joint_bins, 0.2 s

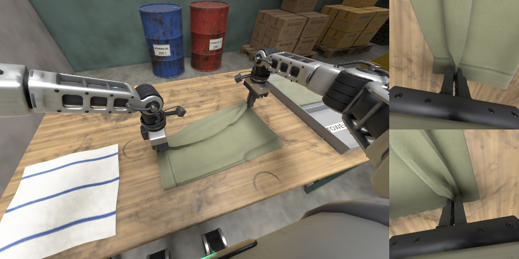R joints 73 46 -78 50 -99 82 -87, 549 -424 41, 0 0 -100, 100 0 0, 4. L joints 96 8 -118 87 -82 63 -14, 429 -1 39, 0 0 -100, -100 0 0, 6. Torso joints 400. Base. Head -17 49. Camera 115 -23 470, 63 -20 -75, -30 -95 0

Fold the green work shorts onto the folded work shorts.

128 136 128 142 128 131 134 2 130 129 128 133 128 128 131 17 128 128 128 128 128 128
